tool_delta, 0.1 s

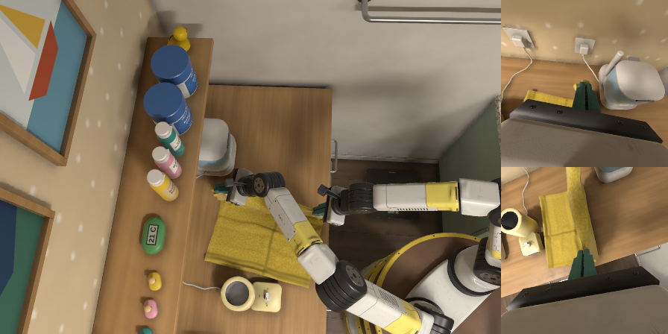R 104 1389 318, -40 91 8, 20 1 98, 2. L -225 1404 408, -68 71 17, 25 0 97, 2. Camera 2526, -8 94 32, 100 8 0

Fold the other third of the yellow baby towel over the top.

R503507492500500500498 L505507494500501500498
